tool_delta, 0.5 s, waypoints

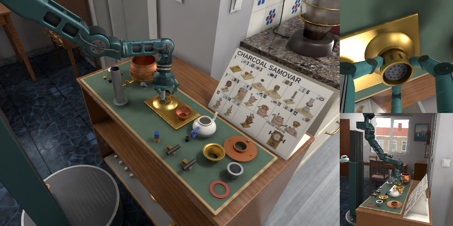R -21 702 908, 4 96 27, 11 -28 95, 53, tips 0 -35 152, 30 17 152, -30 17 152. Base. Camera 778, 0 67 74, 100 0 0

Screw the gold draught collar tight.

R501501501500464626485t500515496i482490493m517490493 B500500500
